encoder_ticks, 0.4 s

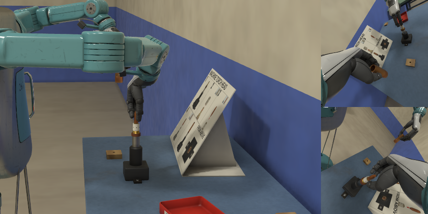R joints 98 25 -96 91 115 -55 -43, 453 -4 189, 0 -1 -100, -17 99 -1, 25, tips 15 27 124, 24 67 125, 7 66 125. L joints 131 86 -113 119 100 -62 -4, 425 335 279, 1 0 -100, -79 61 0, 18, tips 15 -30 124, 25 -63 125, 7 -63 124. Torso joints 327. Base. Camera 303 -1497 545, 14 97 -22, 99 -14 2
3161,2335,954,3083,3358,1418,1561,25,15,27,124,24,67,125,7,66,125,3539,3021,765,3404,3190,1342,1998,18,15,-30,124,25,-63,125,7,-63,124,327,0,0,2048

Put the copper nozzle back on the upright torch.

3118,2138,1018,2759,3466,1018,981,25,15,27,124,24,67,125,7,66,125,3540,3022,767,3404,3192,1340,1998,3,19,-57,113,22,-50,120,6,-50,117,327,0,0,2048
